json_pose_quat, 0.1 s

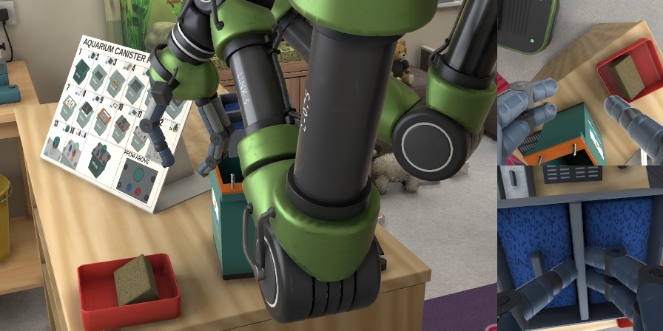R 498 -270 270, -4 -8 -100, -65 76 -3, 2, tips 0 -9 145, 12 10 146, -12 9 147. L 432 0 291, 0 0 -100, 98 21 0, 40, tips 0 30 146, 12 -28 146, -12 -28 147. Base. Camera -134 695 672, 51 -76 -40, -83 -55 -2
{"right": {"position": [0.498, -0.270, 0.270], "rotation": [0.032, 0.348, -0.936, 0.029], "gripper": 0.002, "thumb": [0.000, -0.009, 0.145], "index": [0.012, 0.010, 0.146], "middle": [-0.012, 0.009, 0.147]}, "left": {"position": [0.432, 0.000, 0.291], "rotation": [0.000, 0.627, 0.779, 0.003], "gripper": 0.040, "thumb": [0.000, 0.030, 0.146], "index": [0.012, -0.028, 0.146], "middle": [-0.012, -0.028, 0.147]}, "base": [0.000, 0.000, 0.000]}

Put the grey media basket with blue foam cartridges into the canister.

{"right": {"position": [0.493, -0.250, 0.255], "rotation": [0.035, 0.354, -0.934, 0.029], "gripper": 0.000, "thumb": [0.000, 0.012, 0.133], "index": [0.012, -0.006, 0.139], "middle": [-0.012, -0.009, 0.138]}, "left": {"gripper": 0.041}}
